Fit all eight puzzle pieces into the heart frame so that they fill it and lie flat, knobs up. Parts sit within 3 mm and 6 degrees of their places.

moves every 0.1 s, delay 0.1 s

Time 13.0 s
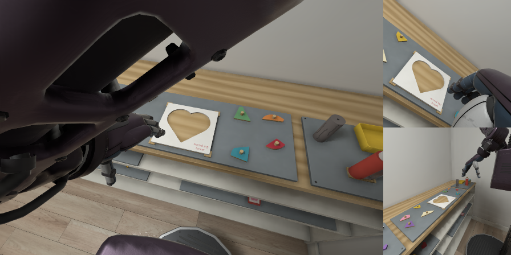C554 R471560287499600498535502593081t513490603i518589604m503590605r489590602l476588586e528486269 E523553

hold
B500503501
B500512504
B500524508
B500535512
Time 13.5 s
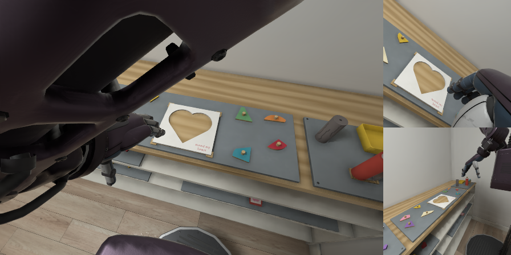C554 R471560287498600499535502593081t513490603i518589604m503590605r489590602l476588586e528486269 E523553

B500546515
B499555518
B499562520
B499567522
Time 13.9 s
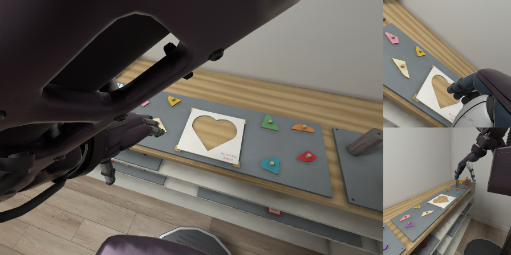C554 R471560287498600498535502593081t513490603i518589604m503590605r489590602l476588586e528486269 E523553

B499570523
B499569523
B499566522
B499562521
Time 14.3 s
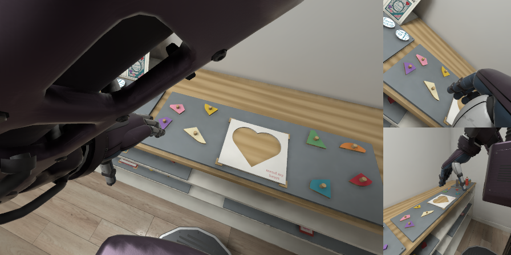C554 R471560287499600498535502593081t513490603i518589604m503590605r489590602l476588586e529486269 E523553

B499555518
B500547515
B500537512
B500526509
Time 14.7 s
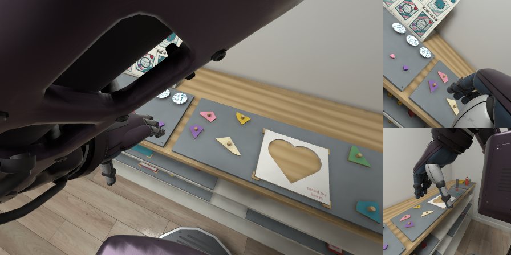C554 R471561287499600498536502593081t513490603i518589604m503590605r489590602l476588586e531486268 E523553

B500514505
hold
hold
hold
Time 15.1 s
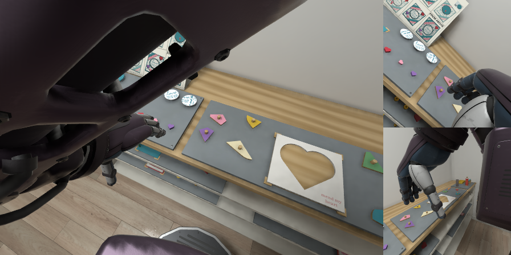C554 R472560287499600498536502593081t513490603i518589604m503590605r489590602l476588586e529485269 E523553

hold
hold
E497500
E480499
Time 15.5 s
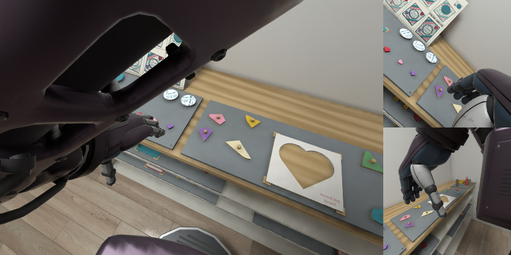C554 R471560287499600498535502593081t513490603i518589604m503590605r489590602l476588586e528486269 E523553

E450498
E415497
E386497
E373496
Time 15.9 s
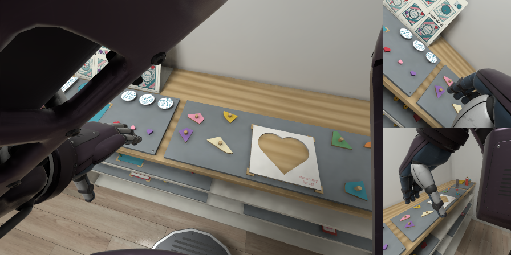C553 R460561279499600498515502599081t513490603i518589604m503590605r489590602l476588586e520486273 E511553

E377496
E398497
E433498
hold
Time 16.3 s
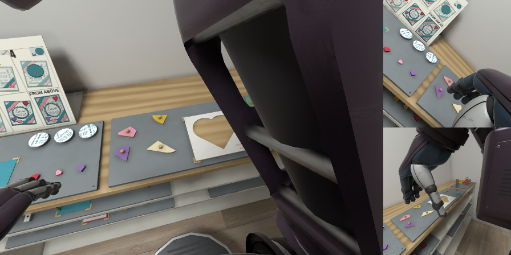C552 R444561253500600498466502594081t513490603i518589604m503590605r489590602l476588586e499486276 E483552

hold
hold
hold
hold
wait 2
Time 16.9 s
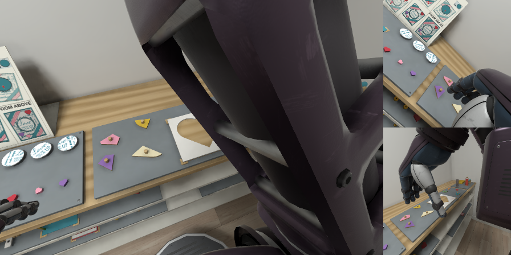C552 R443561248500600498459502591081t513490603i518589604m503590605r489590602l476588586e496486276 E478552

hold
Ri501500500r500487501l500496502
Ri502500500m501500500r500463494l502476506
Rm502500500r502447471l505451493
Rr502458456l506450469
Rr502482463l504470462
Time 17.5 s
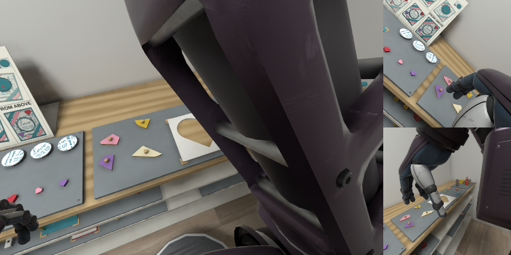C552 R443561248500600498459502591081t513490603i520589604m505590605r490543587l479550588e496486276 E478552

Rr501496482l501493471
Rr500500496l500500488
Rr500500496l501500496
R500501499499501500500l500500498
